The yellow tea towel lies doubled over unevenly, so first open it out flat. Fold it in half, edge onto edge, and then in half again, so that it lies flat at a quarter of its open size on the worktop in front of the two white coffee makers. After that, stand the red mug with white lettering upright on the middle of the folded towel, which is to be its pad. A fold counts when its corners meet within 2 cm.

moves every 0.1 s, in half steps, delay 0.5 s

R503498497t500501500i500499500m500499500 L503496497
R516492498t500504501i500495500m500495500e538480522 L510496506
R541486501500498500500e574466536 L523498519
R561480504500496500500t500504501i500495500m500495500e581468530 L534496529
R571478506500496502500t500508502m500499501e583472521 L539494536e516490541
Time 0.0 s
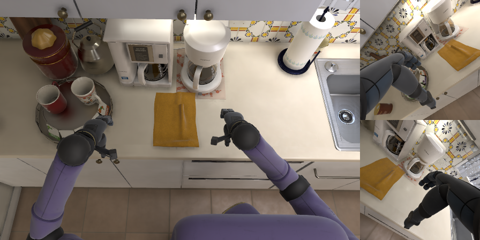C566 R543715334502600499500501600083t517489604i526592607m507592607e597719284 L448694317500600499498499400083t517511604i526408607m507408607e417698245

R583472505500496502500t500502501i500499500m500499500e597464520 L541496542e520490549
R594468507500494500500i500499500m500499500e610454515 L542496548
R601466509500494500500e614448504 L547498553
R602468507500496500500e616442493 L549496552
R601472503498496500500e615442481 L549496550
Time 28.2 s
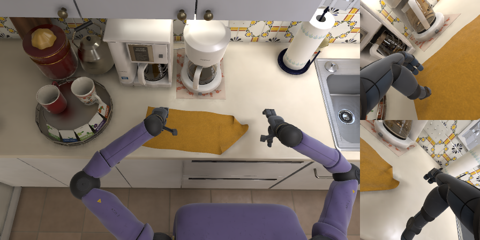C566 R594757352502600499505501600083t517470591i526613592m507613592e658745301 L488764362499600500488500401046t517490605i526429606m507429606e430718286

R399522505e410500527 L501526498
R396524504500502500500e411492523 L501522498
R395524506e414474518 L501512498
R395526508500502502500e413466512
R397524508502504501500e407476506
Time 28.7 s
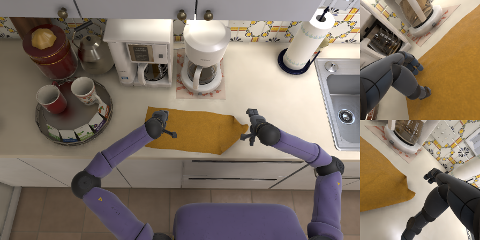C566 R575762354502600498506502600083t517469590i526613592m507613592e644746308 L487773363499600500488500401046t517490605i526429606m507429606e430722286

R410528503e412498500 Li500501500
R443534501 Lt500499500
R477538499
R501536498
R519530495 L501502498500500500500
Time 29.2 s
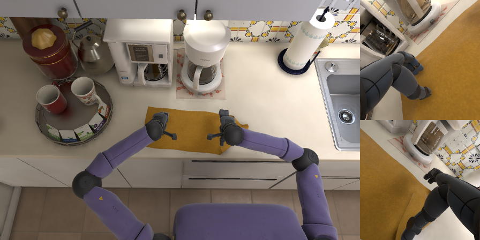C566 R546769357502600498509502600083t517469590i526613592m507613592e620741314 L487777363499600500488500401046t517491605i526429606m507429606e430724287

R542514494
R554502493 Lt500498500
R559498490
R559500488e555502497
R559500490e556500495
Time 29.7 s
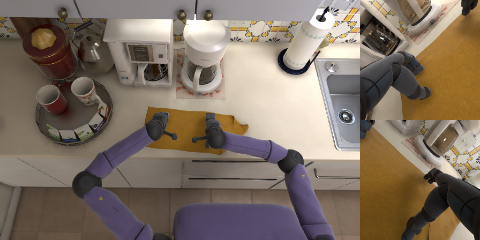C566 R536779357502600498510502600083t517469590i526613592m507613592e608744313 L487777363499600500488500401046t517491605i526429606m507429606e430724287

R560498492
R560498494
R560496494
R560494492 Lt501497501
R557494491 L499502496
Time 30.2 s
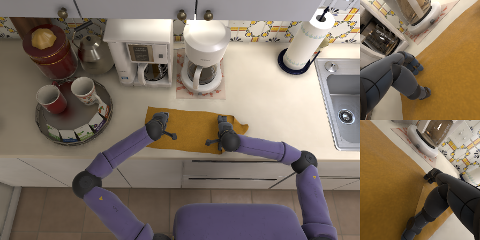C566 R550781355502600499510501600083t517469590i526613592m507613592e622747313 L487777363500600500488500401046t517491605i526429606m507429606e430724287

R557496491
R560498492t499499500e553496481
R560498494 Lt500499500
R558498494
R556496495
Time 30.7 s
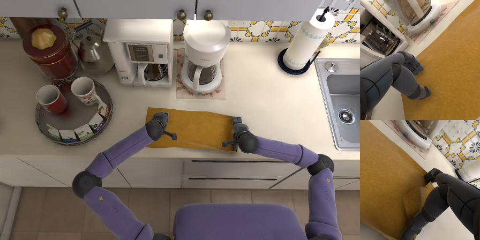C566 R566780354502600499510501600083t518469590i526613592m507613592e637748310 L487777363500600500488500401045t517490606i526430606m507430606e430724287

R556494495
R556496493 Lt500500499
R552492494t499500500
R542470496
R528442496e517468492
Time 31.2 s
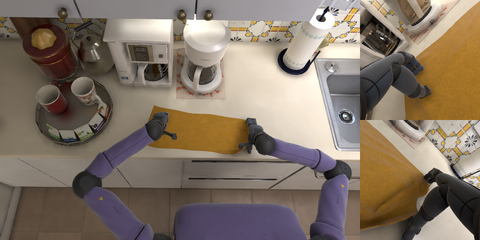C566 R582780352502600498510501600083t517469591i526613592m507613592e651748305 L487777363500600500488500401044t517489606i526430606m507430606e430724287

R516420496e504458501
R508420498e494460508 Lt499500500
R502452500
hold
R500496498
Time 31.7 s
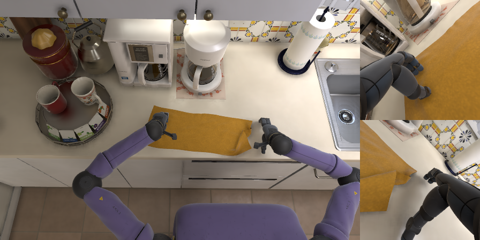C566 R595776351502600498510501600083t516469591i526613592m507613592e663747298 L487777363500600500488500401045t517490605i526430606m507430606e430724287

hold
R485500499500502500500t501504504i500491507m500491507 Lt500501501i500500501
R446506507500508500500t501511508i500488509m500488509 L501504498
R409512513500512500500i500488509m500488509
R391512518500514500500t500508506i500488508m500488508
R393510517500514500500t500505503i500488506m500488506e392496546
